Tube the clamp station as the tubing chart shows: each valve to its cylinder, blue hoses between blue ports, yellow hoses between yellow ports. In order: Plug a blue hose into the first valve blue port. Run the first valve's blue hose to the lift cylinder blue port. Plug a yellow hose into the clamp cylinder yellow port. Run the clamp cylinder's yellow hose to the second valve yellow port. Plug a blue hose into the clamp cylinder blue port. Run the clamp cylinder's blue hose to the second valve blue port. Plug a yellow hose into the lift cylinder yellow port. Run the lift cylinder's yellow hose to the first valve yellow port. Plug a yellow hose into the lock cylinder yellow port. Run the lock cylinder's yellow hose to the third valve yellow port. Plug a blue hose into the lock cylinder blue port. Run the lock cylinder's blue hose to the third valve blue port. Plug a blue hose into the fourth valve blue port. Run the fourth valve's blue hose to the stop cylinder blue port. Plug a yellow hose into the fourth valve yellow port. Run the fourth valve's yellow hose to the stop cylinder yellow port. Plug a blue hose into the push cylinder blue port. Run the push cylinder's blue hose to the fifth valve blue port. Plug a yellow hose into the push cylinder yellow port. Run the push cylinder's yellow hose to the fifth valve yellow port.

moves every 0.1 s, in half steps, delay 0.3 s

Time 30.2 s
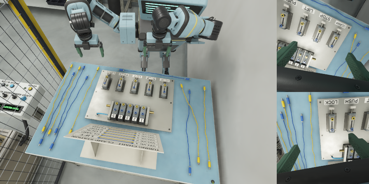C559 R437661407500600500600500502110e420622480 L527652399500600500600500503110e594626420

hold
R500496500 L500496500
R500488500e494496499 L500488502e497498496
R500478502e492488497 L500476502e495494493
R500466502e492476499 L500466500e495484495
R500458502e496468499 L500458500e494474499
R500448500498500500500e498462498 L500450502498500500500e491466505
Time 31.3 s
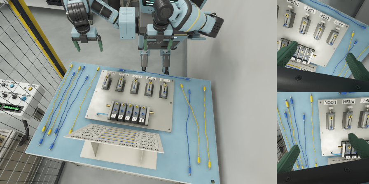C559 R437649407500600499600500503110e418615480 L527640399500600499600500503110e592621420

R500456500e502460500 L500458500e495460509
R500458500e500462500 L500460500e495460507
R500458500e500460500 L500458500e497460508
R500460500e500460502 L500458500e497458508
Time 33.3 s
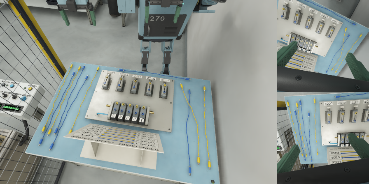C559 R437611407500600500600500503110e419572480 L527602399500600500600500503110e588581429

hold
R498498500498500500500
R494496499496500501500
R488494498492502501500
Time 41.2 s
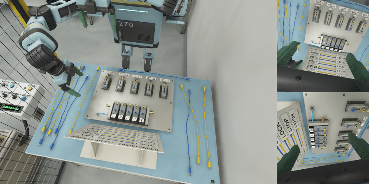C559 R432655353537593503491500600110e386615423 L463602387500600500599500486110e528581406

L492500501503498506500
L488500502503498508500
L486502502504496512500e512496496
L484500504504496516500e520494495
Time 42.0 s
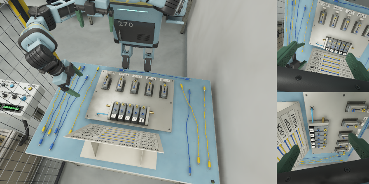C559 R432655353538593503491500600110e385615423 L459602387491600503599510488110e531581405

L471490512514490526500e525500491
L472490514516488528500e529502488
L470486514518488530500e529500490
L470482514522486529500e529504490
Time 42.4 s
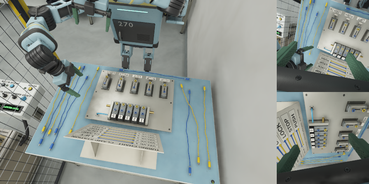C559 R432655353537593503491500600110e385615423 L454601389476597508597525495110e534581403

L470474516526484531500e531500492
L472470516528482533500e537500491
L476466513531480534500e537504487
L477460511535478534500e541504491
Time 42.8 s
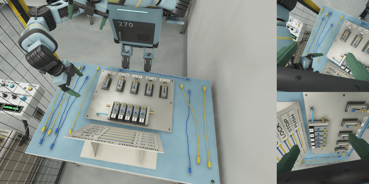C559 R432655353537593503491500600110e385615423 L448598392455587518589544509110e540582401

L479456507539476533500e539506491
L482452502543474533500e541504493
L489448495547472532500e546504494
L494446487549470534500e546504494
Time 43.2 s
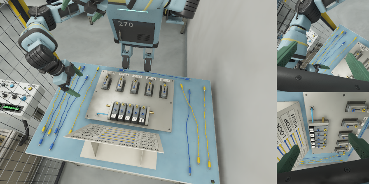C559 R432655353537593503491500600110e385615423 L442591395432568527573560533110e548582399

L501448476553470533500e547512492
L508444467555468531500e546508496
L514450456557466531500e546510496
L521458445560466530500e548512498
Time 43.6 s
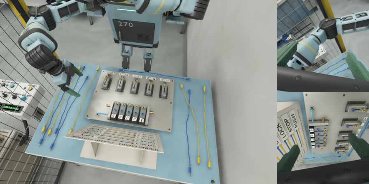C559 R432655353538593503491500600110e385615423 L439581394413539529548557567110e557583398

L530456436562464530500
L538474424564462528500
L548484417564460528500
L557498410564458528500
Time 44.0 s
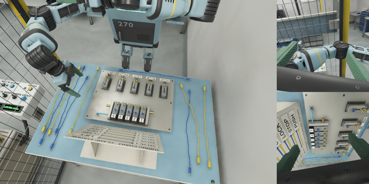C559 R432655353538593503491500600110e385615423 L442569385402508516517530594110e567584397

L564512407566458526500
L572528406566456526500e547516506
L583542406564454524500e545518506
L591560409563454522500e547516508
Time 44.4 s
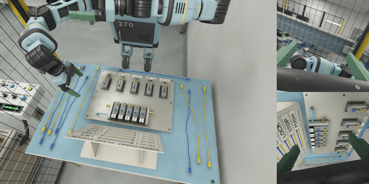C559 R432655353538593503491500600110e385615423 L452566368402487484487482597110e578587397

L598572419563452520500
L604586430561450518500
L607596442559450517500
L613606455556448513500
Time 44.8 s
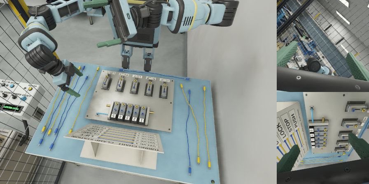C559 R432655353538593503491500600110e386614423 L469575348416488447466436569110e588590399

L621622466553446507500e538512515
L628642475550446497500e536512515
L636658488549446488500e534516514
L640662506548446482500e534520514
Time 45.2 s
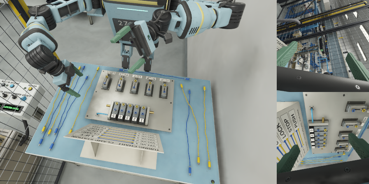C559 R432655353538593503491500600110e386615423 L492595335442509419459411519110e597595401

L643660526547448478500e530516514
L641648544545452474500e526514515
L635634559543454472500
L628616570541458472500
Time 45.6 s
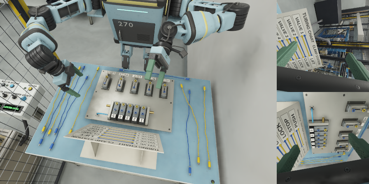C559 R432655353537593503491500600110e385615423 L521628333479543412456416469110e605599405

L619600579541462472500e524520513
L610582584537464473500e520510514
L598566586533468474500e516508512
L588554585531472474500
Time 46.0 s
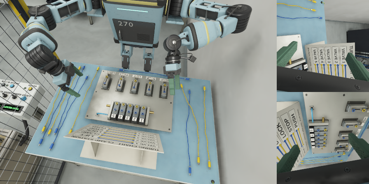C559 R432655353538593503491500600110e385615423 L550657345517569430459440431110e612603408

L579544580529476474500
L568534576527480476500
L557522567524482481500
L548516560522484483500e507502507
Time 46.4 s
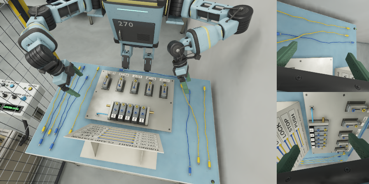C559 R432655353538593503491500600110e385615423 L572672364545577456469467411110e616606411

L541512551518488484500e503502504
L532506542514490486500
L525504535513492490500
L518502526509494493500
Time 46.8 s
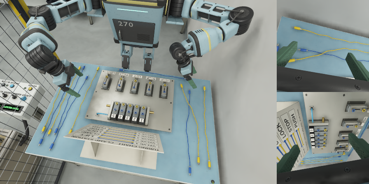C559 R432655353538593503491500600110e385615423 L585678379562575477479488403110e619609413

L510502515505496495500
L505500505
hold
L500500500
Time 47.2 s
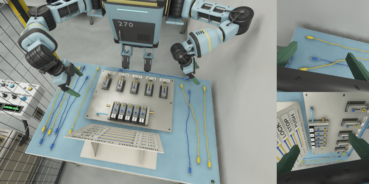C559 R432655353537593503491500600110e385615423 L591679387569572488484499401110e621610415

hold
R500500500500500500460 L500500500500500500460
R507502507500500502460 L499508506500500500460
R519504520499500504460 L498520514500500500460
R537506537499500510460 L496538529500502500460
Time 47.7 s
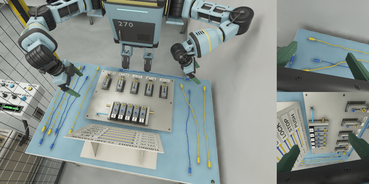C559 R432655353537593503491500600110e385615423 L592679387569571489485500401110e621610415

R554510555498500518460 L493554541500500500460
R565512566497498525461 L493566551500500500467
R568512570497498527500e512470496 L493572555e483532478
R568514570498498529500 L491574558500500500500
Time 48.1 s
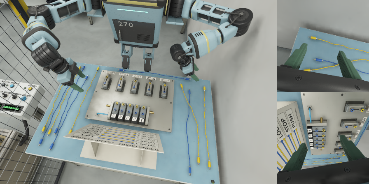C559 R436656357534594503492500600067e384615424 L591683391570571489484500401061e621612414

R568514572498498529500 L489576558
R568516572497500527500 L491574558
R568514570497500527500e557472472 L493570555
R566516570498498529500e569466471 L494558545
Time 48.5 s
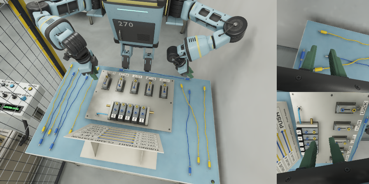C559 R450659371515599501490501600028e386609423 L590698402570571489484500401028e617620409

R564520572498498529500 L494542531
R558530573497500527500 L496524517
R550538574497500527500 L499508506
R538550572498498529500
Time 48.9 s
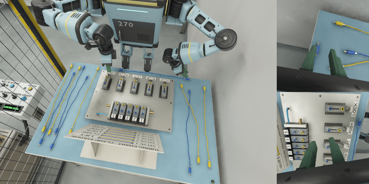C559 R465662386494600499490501599028e398603418 L588713414570570489484500401028e612631405

R527560569498498529500e590504478
R517570566498498529500 L500500500
R506576564497500527500
R500580563497500527500
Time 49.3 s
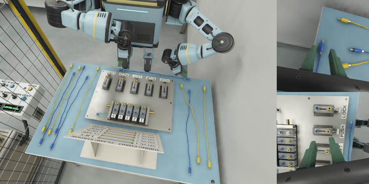C559 R476671402473596496489501599028e415602411 L588715416570570489484500401028e611634404

R496580559498498529500
R496580559498498529500
R497582557495498527500
R495580557495498525500e575580506
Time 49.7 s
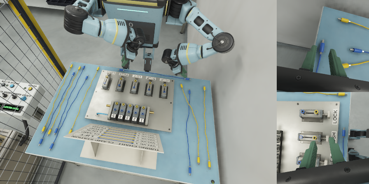C559 R478687416454588494489500599028e434607407 L588716416570571489485500401028e611634404

R493578557497500523500e549610508
R496566549498500516500e522614511
R496548535499500510500e506592511
R499526520e499552508
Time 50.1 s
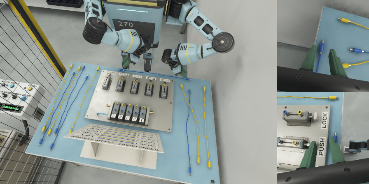C559 R477704428436577491487500599028e451622407 L588715416570571489485500401028e611634404

R499512510e497524504
hold
hold
hold
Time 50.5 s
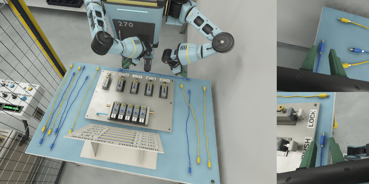C559 R476715436430571491488500599028e454641409 L588716416570571489484500401028e611634404

hold
R489508495500500500496
R479518491
R472530490
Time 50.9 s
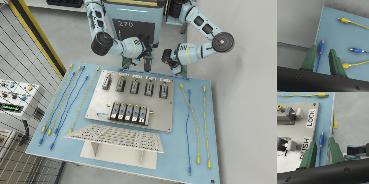C559 R476715436430571491488500599028e454642409 L588716416570571489484500401028e611634404

R473536491
R481536494
R492530497
R498520498
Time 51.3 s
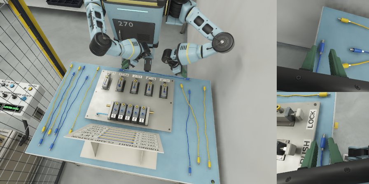C559 R473719435430571491488500599024e451643409 L588715416570571489484500401028e611634404

R500512500
hold
R502504500500500500500
hold
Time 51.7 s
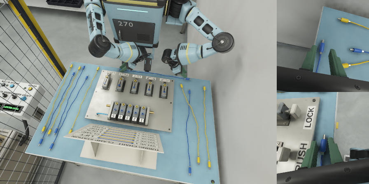C559 R470725434430571491488500599024e450646410 L588715416570571489484500401028e611634404

hold
R502504500500500498476
hold
hold
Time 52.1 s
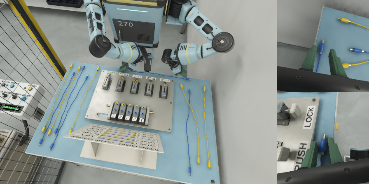C559 R470725434429570491488500599024e450646410 L588715416570571489485500401028e611634404

hold
hold
hold
L510508497
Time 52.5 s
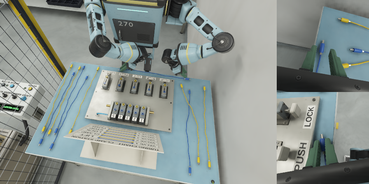C559 R470725434430570491488500599011e450646410 L588716416570571489484500401028e611634404

L520520495e518510516
L528532494500502500500e528522527
L528538494e528530531
L520536495e521530525
L510530499e513530519
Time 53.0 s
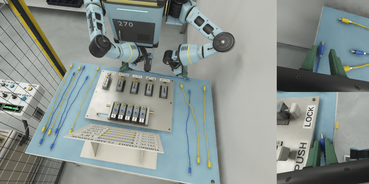C559 R470725434430570491488500599011e450646410 L590718415570571489484500401028e612635405

L502520500e508524513
L500512500e506516511
hold
hold
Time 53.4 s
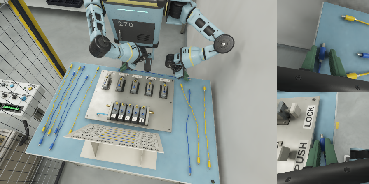C559 R470725434430570491488500599011e450647410 L594726415570570488484500401028e617641411

hold
L500500498500500502488
L502496498500502502500
L502494498
L500498500
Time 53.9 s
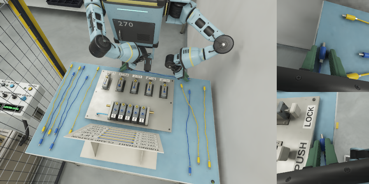C559 R470725434430570491488500599011e450647410 L594726415570570488484500401028e618643412

L500506500
L500514500
L500514500
L500514500
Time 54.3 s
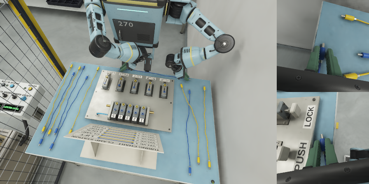C559 R470725434430570491488500599011e450647410 L594725415570571488483500402016e618642413

L500516500
hold
hold
L500506500
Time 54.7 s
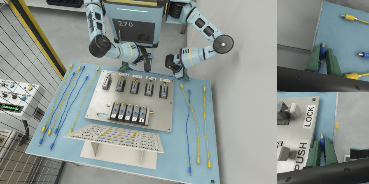C559 R470725434430571491488500599011e450646410 L594726415571570488483500401016e617643412

L500498500
L500496500
hold
hold
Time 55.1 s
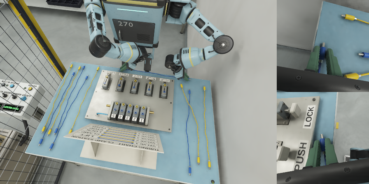C559 R470725434430570491488500599011e450647410 L594726415570570488483500401016e617643412

hold
L500504500
L500506500
hold
hold
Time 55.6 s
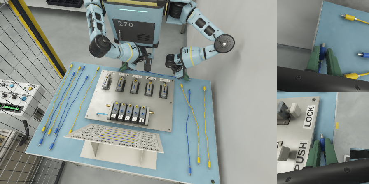C559 R470725434430571491488500599011e450647410 L594726415570571488483500401016e618642413

L500502500500500500484
hold
hold
hold
hold
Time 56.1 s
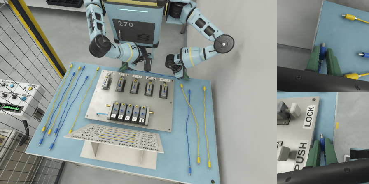C559 R470725434430571491488500599011e450647410 L594726415570571488483500401016e618643412

hold
R498500500 L500494498
R498494500 L499484496500500502500
R500482500 L497466492501500504500
R502470500 L490450485501500508500
R502464498 L476438469504502516500
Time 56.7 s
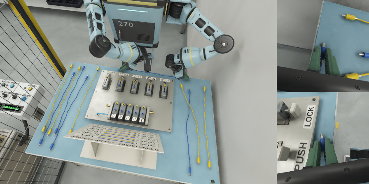C559 R470725434430571491488500599011e450646410 L594726415570571488483500401011e618643413

R501464496 L462432457505502524500
R503466494 L443432453506504529500e513450508
R505468491 L428436457506504533500e502454498
R505476493 L419440464507504535500
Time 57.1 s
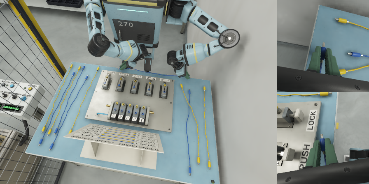C559 R470720434430571491488500599011e449643409 L592716411564576489482500402011e623636416

R503482494 L414444475507504537500
L413448485507504537500
L414450491509504539500
L415452499509504539500
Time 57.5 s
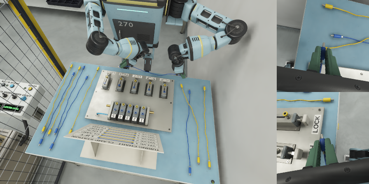C559 R471713432430571491488500599011e448639408 L577702402544589491480500402011e624626416

L416452503509504539500e496480497
L414456505509504539500e493480493
L414462505509502539500
L411470498511504537500
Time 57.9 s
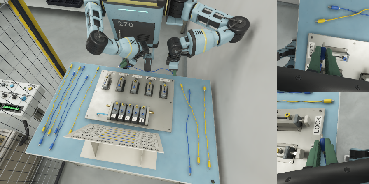C559 R471712432430571491488500599011e448638407 L558691400517598496477500403011e623622415

L410478488511504537500
L408490476511504539500
L407498470511504539500
L407504468511504539500e470522472
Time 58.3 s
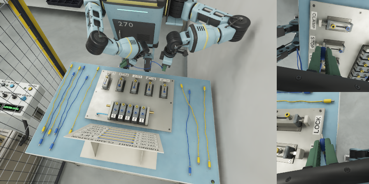C559 R471712432430571491488500599011e448638407 L540682401489599503474500403011e621619412

L407510468511502539500e468528472
L409518468511502539500e466540472
L411528467511504539500e464552472
L423542470509502535500
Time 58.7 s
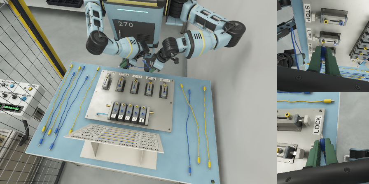C559 R471712432430571491488500599011e448638407 L520681395463592512471501404011e614623406

L440558476508502531500
L462566487507502521500
L481564492503500510500
L494548497
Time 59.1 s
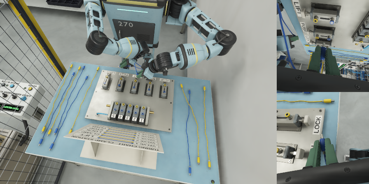C559 R471712432430571491488500599011e448638407 L501686388440578520469500405011e606633401

L500530500500500500500
L502514502
hold
hold
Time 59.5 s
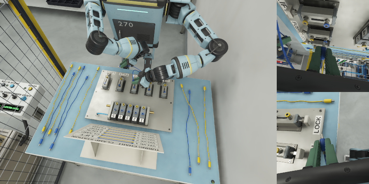C559 R471712432430571491488500599011e448638407 L496698386433570523468500405011e603643400

hold
hold
hold
hold
hold
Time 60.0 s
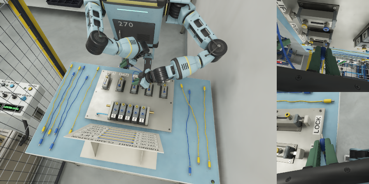C559 R471712432430571491488500599011e448638407 L496699387433571523468500405011e603644400

L506522499
L508540499
R502500500 L506538499e499514504
L502524500e498504500
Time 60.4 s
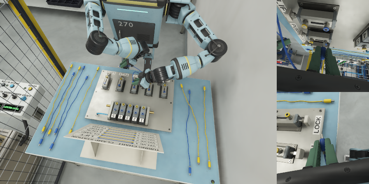C559 R471712432430571491488500599011e448638407 L496699387433571523468500405011e603644400

L500516500
L500514500
L502512500
L500512500
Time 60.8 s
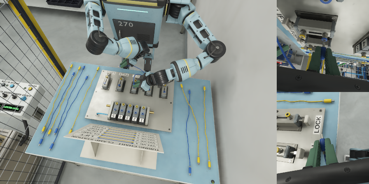C559 R472712432430571491488500599011e448638408 L497706386433570523468500405011e602647401

hold
hold
hold
L502510498
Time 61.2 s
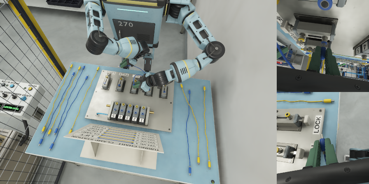C559 R472712432430571491488500599011e448638407 L497708387433570523468500405011e602648401

L502514498
L502516498
L502518498
L502522498
L502526498
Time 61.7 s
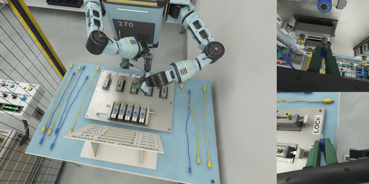C559 R472712432430571491488500599011e448638407 L497709387432570523468500405011e602649401

L502530498
L502528498
L502532498
L500502498500500500500
